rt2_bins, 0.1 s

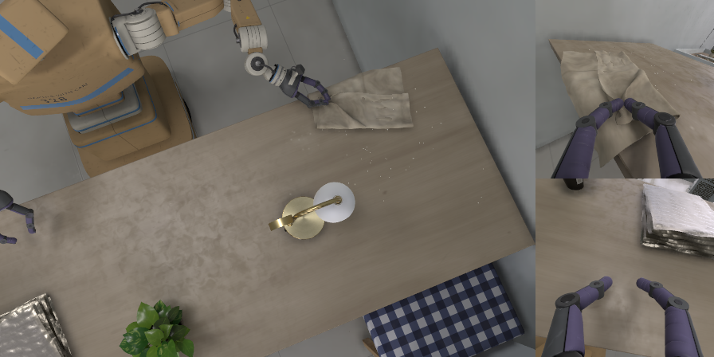R 504 -214 870, 67 2 -74, 17 -98 12, 34, tips 0 -26 146, 0 25 147. L 423 707 769, 65 70 -31, 76 -60 23, 0, tips 0 7 147, 0 -9 149. Camera 772 382 1937, -16 6 -99, 37 93 0

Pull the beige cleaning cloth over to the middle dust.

0 128 128 128 128 128 128 186 128 128 128 128 128 128 135 126 128 120 128 129 255 128 128 128 128 128 128
